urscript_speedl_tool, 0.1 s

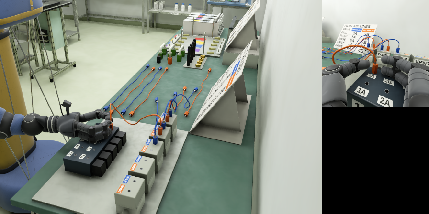R -158 538 832, 100 -1 4, 4 -4 -100, 26, tips 0 -24 158, 15 23 160, -15 26 160. Camera 622, 1 49 87, 100 -2 0

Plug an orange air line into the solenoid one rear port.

speedl(in_tool([0.002, -0.006, -0.009, 0.00, 0.00, 0.00]), a=5)
rq_move(213)
set_thumb([0.000, 0.000, 0.000])
set_index([0.000, 0.000, 0.000])
set_middle([0.000, -0.009, 0.002])
